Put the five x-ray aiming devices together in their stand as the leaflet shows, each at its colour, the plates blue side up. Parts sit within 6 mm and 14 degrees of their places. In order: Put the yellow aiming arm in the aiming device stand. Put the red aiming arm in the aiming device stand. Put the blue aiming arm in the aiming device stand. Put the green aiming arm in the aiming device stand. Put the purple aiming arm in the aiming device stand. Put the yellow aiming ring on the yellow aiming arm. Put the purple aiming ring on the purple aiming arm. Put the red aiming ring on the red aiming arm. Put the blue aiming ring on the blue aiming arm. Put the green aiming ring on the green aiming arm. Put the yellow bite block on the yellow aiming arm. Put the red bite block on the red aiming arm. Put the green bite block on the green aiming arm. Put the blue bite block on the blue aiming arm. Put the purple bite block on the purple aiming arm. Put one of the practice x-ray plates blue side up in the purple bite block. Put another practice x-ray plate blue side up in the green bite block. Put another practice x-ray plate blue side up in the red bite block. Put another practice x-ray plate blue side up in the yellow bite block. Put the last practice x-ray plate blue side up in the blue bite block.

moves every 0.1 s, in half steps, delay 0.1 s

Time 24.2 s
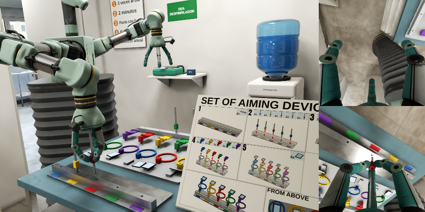C512 R449576441502600498419503559011t500488645i512507646m487507646e384494465 L495524633500600500508500400142t500582647i571459647m429459647e469473698

hold
Rm511497495
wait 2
R501502502501498502500
R504508501
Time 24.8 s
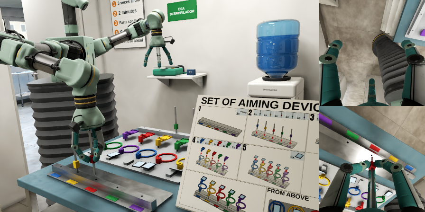C512 R449576441502600498419503559011t500488645i512507646m487507646e384494465 L495524633500600500508500400142t500582647i571459647m429459647e469473698

R504510499501498504500
R500508498501498502500
R498506501m512497495
R496506501i488497494
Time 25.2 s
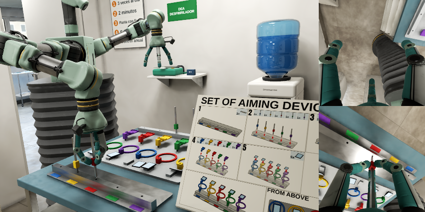C512 R450578440500600499419501558011t500488645i512507646m487507646e387495464 L495524632500600500508500400142t500582647i571459647m429459647e469473698

R497510503
R498512501m512496494
hold
Rt500503498
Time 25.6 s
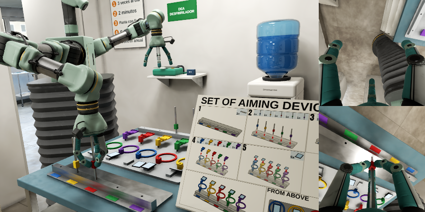C512 R449580440500600499419500558011t500488645i512507646m487508646e388495464 L495524633500600500508500400142t500582647i571459647m429459647e469473698

Rm512497494
R497498503
Rm511497495
R498498501
R498504501
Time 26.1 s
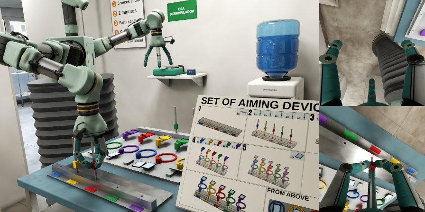C512 R449581440500600499419500558012t500487645i512507646m487507646e388495464 L495524633500600500508500400142t500582647i571459647m429459647e469473698

R498512501
R498518501
R500518502
R498512501
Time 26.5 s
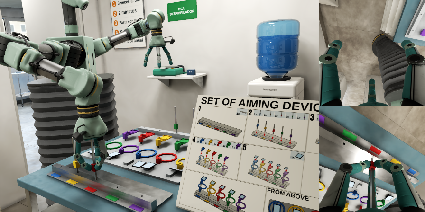C512 R449583440500600499419500558012t500487645i512507646m487507646e388496464 L495524633500600500508500400142t500582647i571459647m429459647e469473698

R498506501t500502499i491498496m509498496
Rt500501500i497499499m503499499
Rt500499500i501500500m499500500
Rt500498500i502501500m498501500
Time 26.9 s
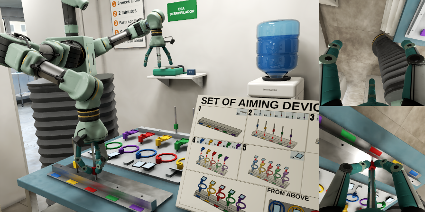C512 R449585440500600499419500558013t500487645i513508646m486508646e389496464 L495524633500600500508500400142t500582647i571459647m429459647e469473698

Rt500497500i502502500m497502500
Rt500495500i503502500m497503500
Rt500494500i505503500m496503500
Rt500494501
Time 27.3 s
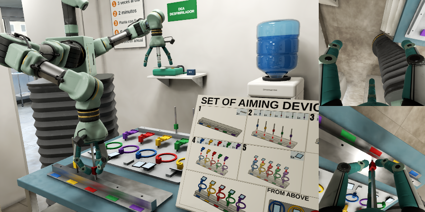C512 R449585440500600499419500558021t500483645i516509646m483510646e389496464 L495524632500600500508500400142t500582647i571459647m429459647e469473698

hold
Rm498501501
hold
Rt500499500
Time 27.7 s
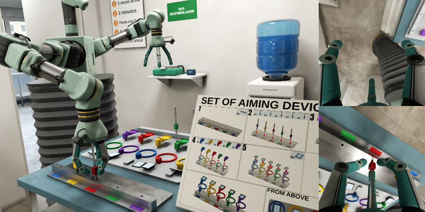C512 R449585440500600499419500558029t500478646i519511646m480512647e389496464 L495524633500600500508500400142t500582647i571459647m429459647e469473698

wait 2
R497474503t500498501i502501501m499501500
R497450503e489496501
R498416501t500499500i502501500
R498392501
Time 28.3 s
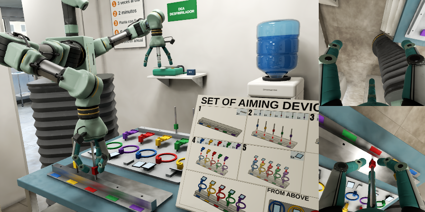C512 R449582440500600499419500558032t500476647i520512647m479512647e388496464 L495524632500600500508500400142t500582647i571459647m429459647e469473698

R500372502
R504370507
R531392526
R558424548500500500500e541504494
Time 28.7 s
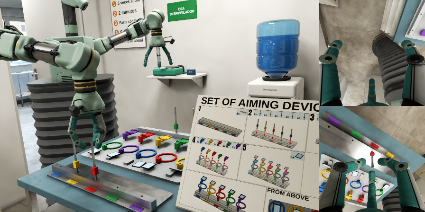C512 R450562440500600499419501558033t500476646i521512646m479513647e384490465 L495524633500600500508500400142t500582647i571459647m429459647e469473698

R586460569
R598482576498500500500
R601496581
R601498581499500498500
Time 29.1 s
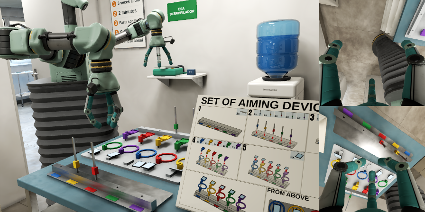C512 R465552452500600498418501558033t500476646i522513646m479513647e397493463 L495524632500600500508500400142t500582647i571459647m429459647e469473698

R601498583
R601498583
R603500583
R603500581499500498500
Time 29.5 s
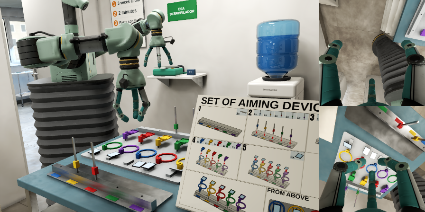C512 R483553465501600498419502558033t500476646i522513646m479513647e414503464 L495524633500600500508500400142t500582647i571459647m429459647e469473698

R603500581
R601498581
R601498581499500498500
R603498583e616508554
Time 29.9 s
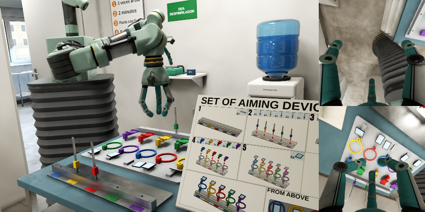C512 R499553477502600498419503558033t500476646i522513646m479513647e430510468 L495524632500600500508500400142t500582647i571459647m429459647e469473698

R603498583e613492559
R603496581496500499500e609484566
R601496581497500497500e606484572
R601498581e602482579
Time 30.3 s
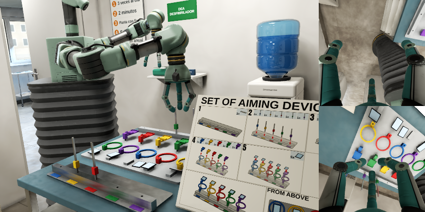C512 R518554491502600497419503558033t500476646i522513646m479513647e449510478 L495524633500600500508500400142t500582647i571459647m429459647e469473698

R601500581e601482589
R599498581499500498500
R593500575
R581506565e577486597
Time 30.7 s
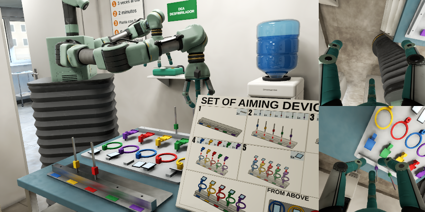C512 R536554505502600496419504558033t500476646i522513646m479513647e466506492 L495524633500600500508500400142t500582647i571459647m429459647e469472698

R556514547499500498500
R533518531
R513514514
R502506507
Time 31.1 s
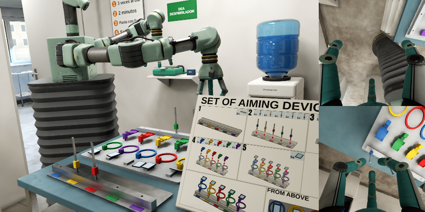C512 R548556514503600495419505558033t500476646i522513646m479513647e476505505 L495524633500600500508500400142t500582647i571459647m429459647e469473698

hold
hold
hold
hold
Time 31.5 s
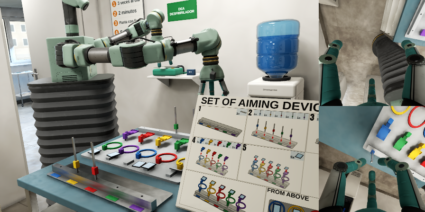C512 R549558515504600495419506558033t500476646i522513646m479513647e477506506 L495524632500600500508500400142t500582647i571459647m429459647e469473698

hold
hold
R495496503
hold
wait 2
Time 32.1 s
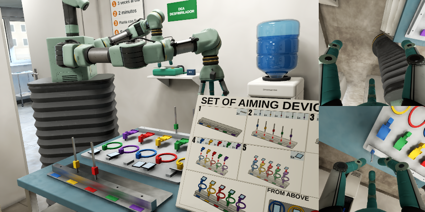C512 R549558515504600495419506558033t500476646i522513646m479513647e477506506 L495524633500600500508500400142t500582647i571459647m429459647e469473698

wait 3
R496516501t500501500i499499500m502499499
R498542500t500504499i495497498m506496498
R498576500t500503500i498499500m503498500
R498598500i498499500m502499500
R496600501t500504498i495497498m505497498
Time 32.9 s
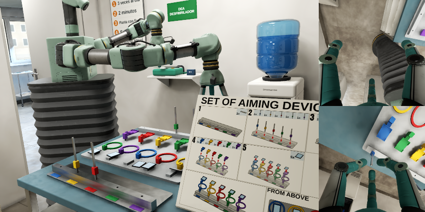C512 R549566515503600495419505558026t500479646i519511646m483510646e477512507 L495524633500600500508500400142t500582647i571459647m429459647e469473698

R496588501t500501500i499500500m501499500
R496564501t500503499i497498499m504497499
R496546501t500499501i501501501m499500501
R497524503i501501501m497502501
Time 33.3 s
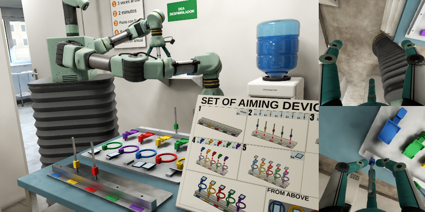C512 R549581514503600495419505558020t500481645i516509645m486508645e476520508 L495524632500600500508500400142t500582647i571459647m429459647e469473698

Rt500498501
hold
Rt500503501i498498501m503498501
R496496501t500504500i497498500
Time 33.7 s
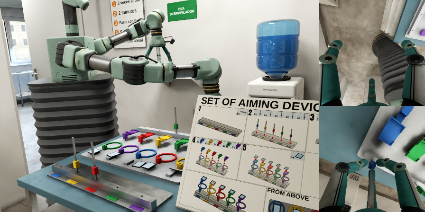C512 R549584515503600495419506558024t500480646i517510646m483510646e476521508 L495524633500600500508500400142t500582647i571459647m429459647e469473698

Rt500505500i496498500m504497500
Rt500502499i498499499m502499498
Rt500505498i494497498m506496497
Rt500501499i499499499m502499499
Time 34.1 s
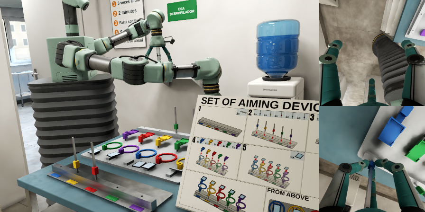C512 R549584514504600495419506558016t500484646i514509646m486508647e476521508 L495524633500600500508500400142t500582647i571459647m429459647e469473698

Rt500504499i495497498m506497498
Rt500507498i491495496m509495496
Rt500508497i490494495m511494495
Ri490494495
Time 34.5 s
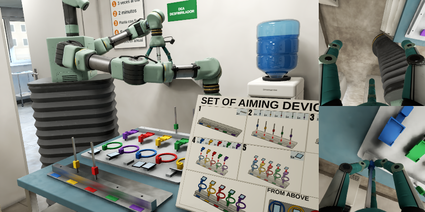C512 R549584514504600495419506558013t500486646i513508646m488507646e476521508 L495524633500600500508500400142t500582647i571459647m429459647e469473698

hold
Rm509495495
hold
hold
hold
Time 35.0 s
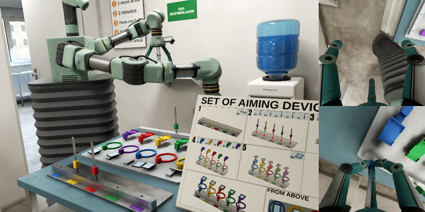C512 R549584514504600495419506558012t500486646i513507646m489506646e476521508 L495524633500600500508500400142t500582647i571459647m429459647e469473698

hold
hold
hold
R495476503
R493450502
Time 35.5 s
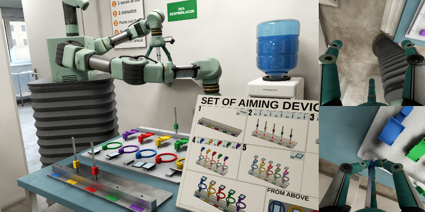C512 R549584514504600495419506558012t500486646i513507646m489506646e476521508 L495524633500600500508500400142t500582647i571459647m429459647e469473698

R484418498
R469404492
R435422480500502500500
R401456469500504500500
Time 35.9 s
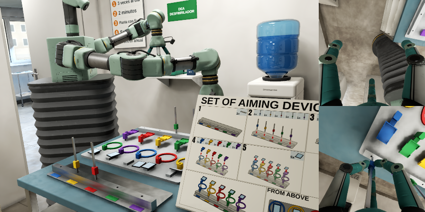C512 R547573514504600495419506558012t500486646i513507646m489506646e475515504 L495524633500600500508500400142t500582647i571459647m429459647e469473698

R378488461
R370500457500504502500
R369506457500504502500
R370506459500506502500
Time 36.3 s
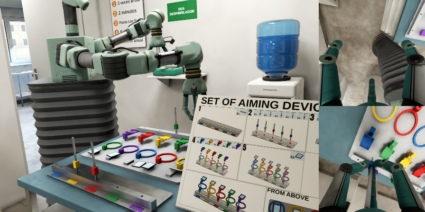C512 R529568508504600495420507559012t500486646i513507646m489506646e460513487 L495524632500600500508500400142t500582647i571459647m429459647e469473698

R370504459
R370504459500504502500
R370504457500504502500
R370506459500506502500
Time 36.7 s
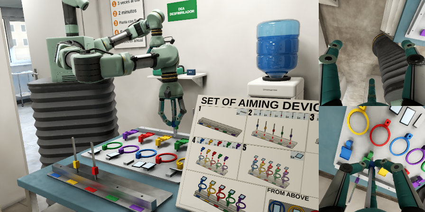C512 R507570500504600494422507562012t500486646i513507646m489506646e441512473 L495524633500600500508500400142t500582647i571459647m429459647e469473698

R372504460
R372504460500504500500i489496495
R372504460500504500500
R370504459498504500500
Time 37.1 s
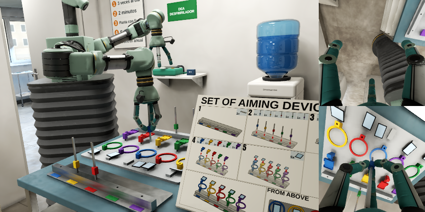C512 R482571492504600493423507564012t500486646i513508646m489506646e414504464 L495524632500600500508500400142t500582647i571459647m429459647e469473698

R372504460498504501500
R372504458500504502500
R372504458500506502500
R372504458500506500500
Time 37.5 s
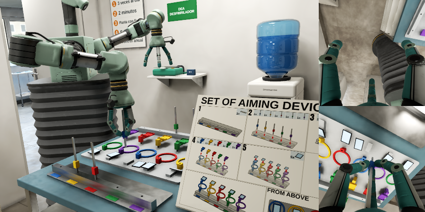C512 R460573484503600492425508566012t500486646i513508646m488506646e393493464 L495524633500600500508500400142t500582647i571459647m429459647e469473698

R372504460e384448527
R372504460500504500500e382454534
R372504460500504500500e387460542
R372504458500506500500e393462548
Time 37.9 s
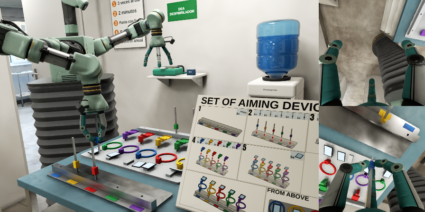C512 R441574478503600492427508568012t500486646i513508646m488506646e376485468 L495524633500600500508500400142t500582647i571459647m429459647e469473698

R382502462e401468549
R395502466498504501500
R418502475i490494495m510496495
R440502483
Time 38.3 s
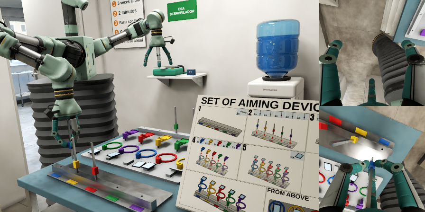C512 R420575471503600492429508570012t500486646i513508646m488506646e358479476 L495524633500600500508500400142t500582647i571459647m429459647e469473698

R465500491500502500500
hold
hold
R498496501
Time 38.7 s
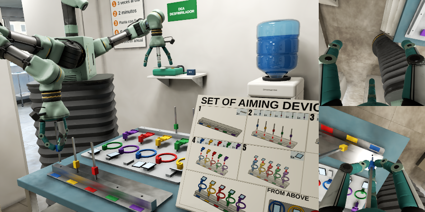C512 R413575468503600491429508570012t500486646i513507646m489507646e353477480 L495524633500600500508500400142t500582647i571459647m429459647e469473698

hold
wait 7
R500498500
hold
hold
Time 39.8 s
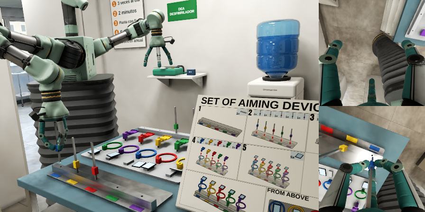C512 R413575468503600491430508571012t500486646i513507646m489507646e353477480 L495524633500600500508500400142t500582647i571459647m429459647e469473698

hold
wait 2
Rt501507496i489496495m509495495
hold
hold
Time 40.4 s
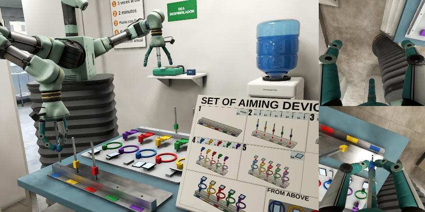C512 R413575468503600491430508571012t500487646i513508646m489507646e353477480 L495524633500600500508500400142t500582647i571459647m429459647e469473698

R498502500502500499500
R499510498
R499514498502502499500
R498516500
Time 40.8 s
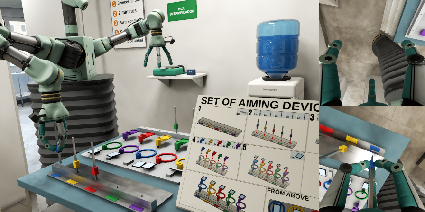C512 R413577467503600492430508571012t500487645i513508646m489507646e353478480 L495524633500600500508500400142t500582647i571459647m429459647e469473698

R498516501
R497516503
hold
Rt501506498i490495495
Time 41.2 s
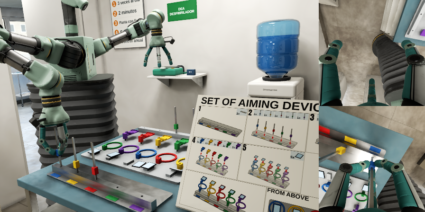C512 R413579467503600492430508571011t500487645i513508646m489507646e354480479 L495524633500600500508500400142t500582647i571459647m429459647e469473698

hold
hold
hold
R498494500
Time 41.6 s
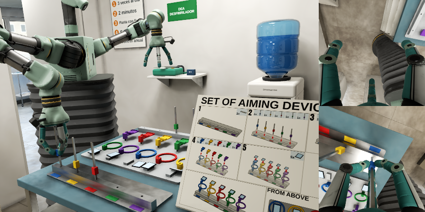C512 R413580467503600492430508571012t500487646i513508646m489506646e354480479 L495524633500600500508500400142t500582647i571459647m429459647e469473697

R498484501
R498476501
R497472503t501506496i489494494m509497495
hold
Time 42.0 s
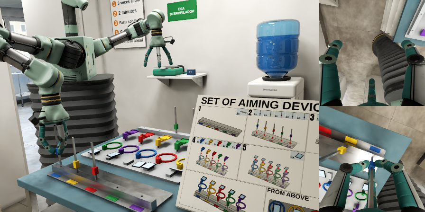C512 R413577467503600493430508571012t500486646i513508646m488506646e353479479 L495524632500600500508500400142t500582647i571459647m429459647e469473697

R497488503
hold
hold
hold
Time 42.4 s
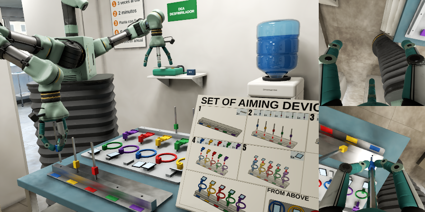C512 R413576468503600493430508571012t500486645i513508646m488506645e353477480 L495524633500600500508500400142t500582647i571459647m429459647e469473698

hold
Rt501506498i490494495
hold
hold
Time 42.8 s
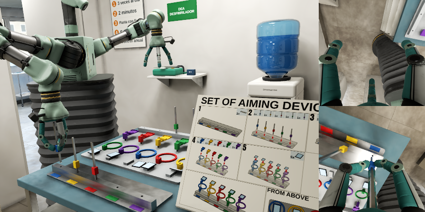C512 R413576467503600493430507571012t500486646i513508646m488506645e353477480 L495524632500600500508500400142t500582647i571459647m429459647e469473698

R500504500505496505500
R500508500509494513500
R500512500
R500510502504498507500
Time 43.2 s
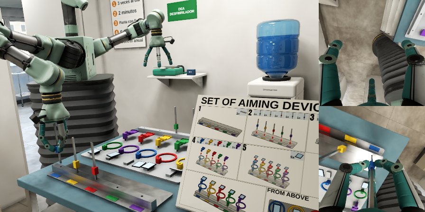C512 R413577467498600496428501570012t500486646i513508646m489506645e357477478 L495524633500600500508500400142t500582647i571459647m429459647e469473698

R498508501
R498506501
R496508501
R498512501
